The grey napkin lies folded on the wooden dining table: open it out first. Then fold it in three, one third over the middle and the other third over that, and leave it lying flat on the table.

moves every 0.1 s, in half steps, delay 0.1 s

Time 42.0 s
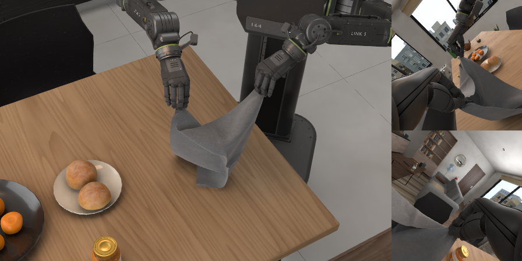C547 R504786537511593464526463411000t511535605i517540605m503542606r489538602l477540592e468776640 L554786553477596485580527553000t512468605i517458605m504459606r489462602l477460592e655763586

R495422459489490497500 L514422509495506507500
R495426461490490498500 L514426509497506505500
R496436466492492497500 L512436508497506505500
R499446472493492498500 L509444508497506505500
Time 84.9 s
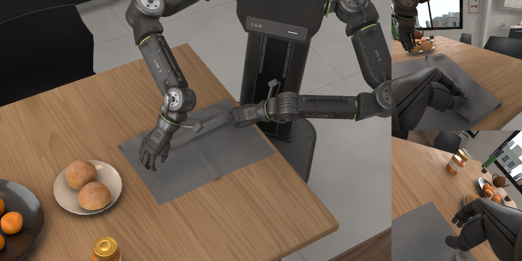C547 R489852542500600500431500427027t513520604i518559606m503559605r489560602l477562592e477784627 L545862601469576557592510537000t513466606i519455606m503460605r490462603l477460592e655828588

R512490535494472505500t500489500i500511500r500511500l500509500
R517488546494464505500t500493500
R524488554491458505500l500502499
R528488561491454505500
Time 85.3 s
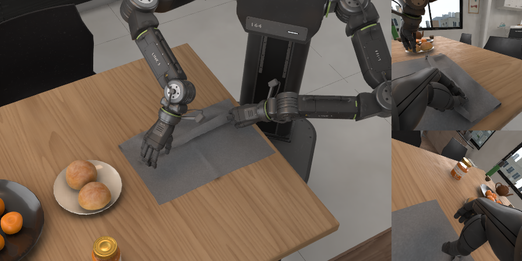C547 R491851547498600497443496418051t513508604i518572606m503571605r489572602l477573592e473783632 L545862601469576557592510537000t513466606i519455606m503460605r490462603l477460592e655828588

R532490566490452504500e458496561
R534492569490452504500e459496566
R537496569490452504500
R538496570490450504500
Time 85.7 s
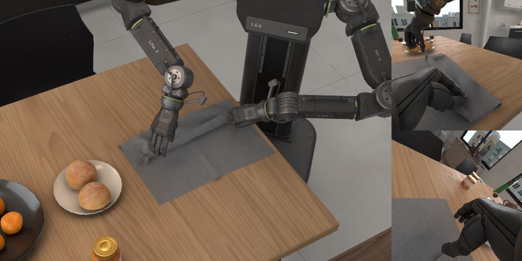C547 R495850557496599490467490406052t513507604i518572606m503571605r489572602l477574591e466782642 L545862601469576557592510537000t513466606i519455606m503460605r490462603l477460592e655829588

R541498570490450501500
R544498573489450499500
R548502575489450499500
R554504575489450499500e478514560
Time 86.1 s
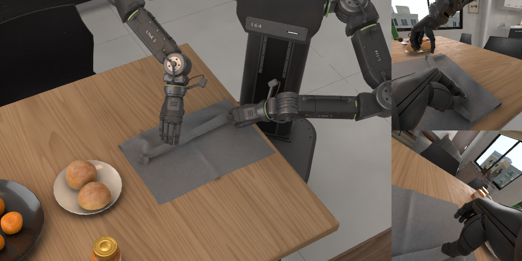C547 R502849568499599483493483402052t513507604i518572606m503571605r489572602l477574591e460784653 L545862601469576557592510537000t513466606i519455606m503460605r490462603l477460592e655829588

R559510576489450499500e483518553
R567514575489452497500e483532553
R574520574489452497500
R577522571489454497500
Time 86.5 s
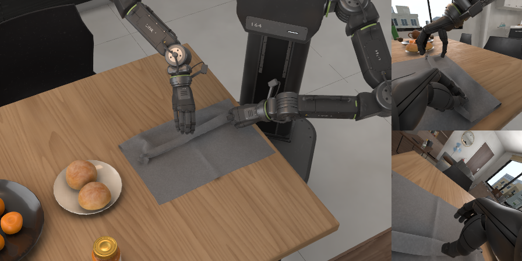C547 R511851580504597477520477405052t513507604i518572606m503571605r489572602l477574591e456787663 L545862601469576557592510537000t513466606i519455606m503460605r490462603l477460592e655828588

R573522564490458495500
R566522556492462497500
R555518547493470495500
R543514537495476497500
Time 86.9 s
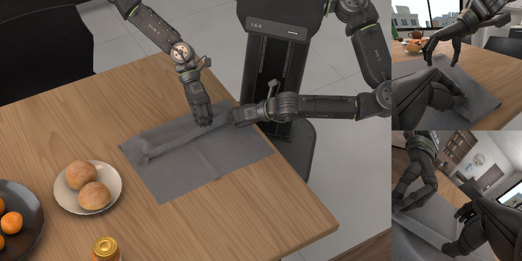C547 R523854589512596474540471413052t513507604i518572606m503571605r489572602l477574591e455792667 L545862601469576557592510537000t513466606i519455606m503460605r490462603l477460592e655829588

R527508524497486497500
hold
hold
hold
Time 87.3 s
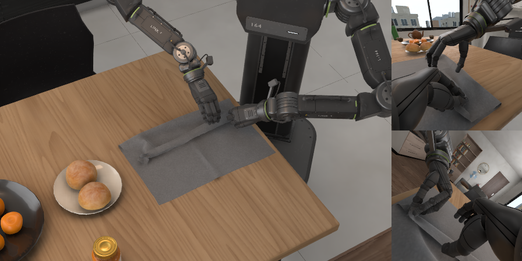C547 R527856593515595473547469417052t513507604i518572606m503571605r489572602l477574591e455795668 L545862601469576557592510537000t513466606i519455606m503460605r490462603l477460592e655829588

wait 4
R501500501
hold
hold
hold
R503504503500498497500 L501498501501500501500
R503510503499498493500 L501496501505500503500
R504514504498498489500 L501494499508502503500
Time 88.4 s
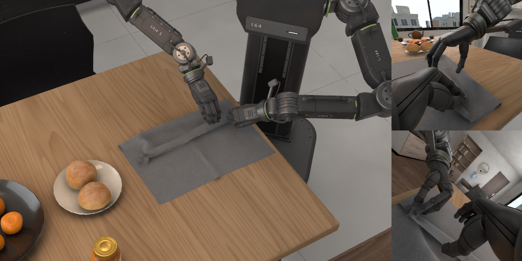C547 R527856593516595473547469417052t513507604i518572606m503571605r489572602l477574591e455795668 L545862601469576558592510537000t513466606i519455606m503460605r490462603l477460592e655829588

R503516503498498486500 L501494499512502505500e501500501
R503516503498498483500 L503494500514502506500
R503516503498498483500 L501494501514502506500
R503514503498498483500 L503496500514502506500
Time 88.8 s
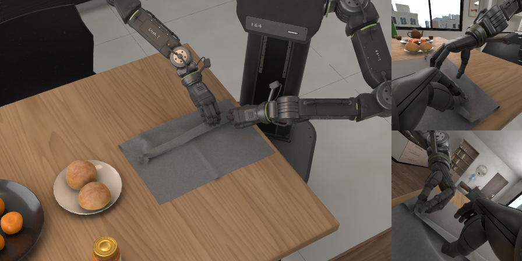C547 R528859593524593473545464418052t513507604i518572606m503571605r489573602l477574591e455798670 L545861601467571563592510537000t513466606i519455606m503460605r490462603l477460592e655829589

R501514501498498483500 L501494501514502506500
R501512501497498481500 L503496500517502507500
R501510499497500484500 L501496499517502507500
R506506492497500487500 L500498500515500505500
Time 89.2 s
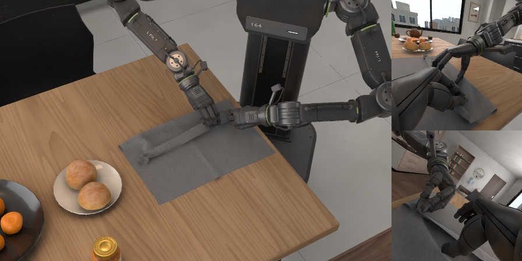C547 R528861593534589472542458419052t513507604i518572606m503571605r489573602l477574591e455803673 L545860601466563569593511536000t513466606i519455606m503460605r490462603l477460592e655832590

R511504482498500491500 L500498500512500505500
R514502471
R516500461
R511498455
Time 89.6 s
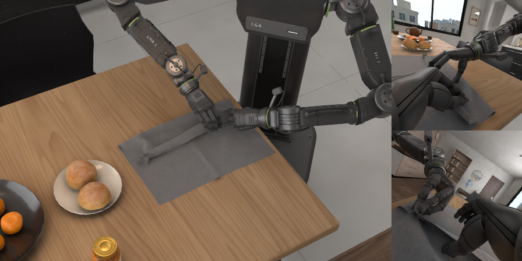C547 R530862590538588471540456420052t513507604i518572606m503571605r489573602l477574591e455805671 L545860601464559573592510537000t513466606i519455606m503460605r490462603l477460592e655834591

R507498454
R500498452 L501500501
R493498453
R487498455
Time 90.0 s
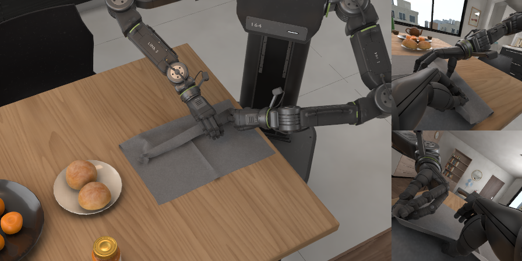C547 R530862582538588471540456420052t513507604i518572606m503571605r489573602l477574591e457805663 L545860601464559573592510537000t513466606i519455606m503460605r490462603l477460592e655834592

R481498458
R472498463
R468498467
R465498472
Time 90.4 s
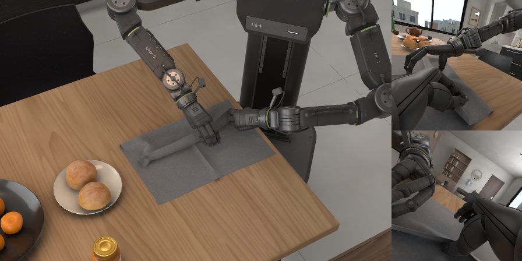C547 R527862576538588471540456420052t513507604i518572606m503571605r489573602l477574591e458804660 L545860601464559573592510537000t513466606i519455606m503460605r490462603l477460592e655834592

R469498480
R478498487
hold
hold
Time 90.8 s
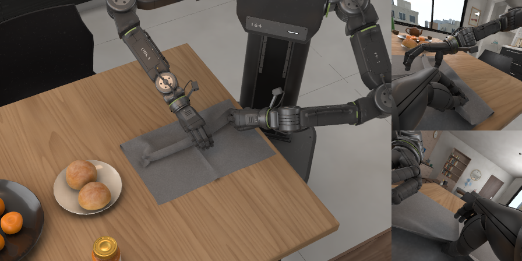C547 R522862572538588471540456420052t513507604i518572606m503571605r489573602l477574591e458802658 L545860601464559573592510537000t513466606i519455606m503460605r490462603l477460592e655834592

hold
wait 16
Re501504499
Re501506499
Re501514504
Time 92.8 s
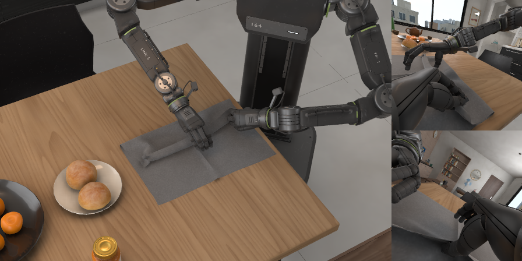C547 R522862572538588471540456420052t513507604i518572606m503571605r489573602l477574591e458802658 L545860601464559573592510537000t513466606i519455606m503460605r490462603l477460592e655834592

Re501516504
Re501520507
R501500501e501522507
Re502528509
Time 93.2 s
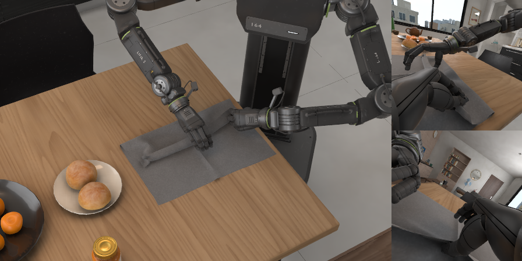C547 R522862572538588471540456420052t513507604i518572606m503571605r489573602l477574591e458804659 L545860601464559573592510537000t513466606i519455606m503460605r490462603l477460592e655834592

Re502538517
Re505548520
Re507556523
Rt500501500m500499500l500499500e511564525
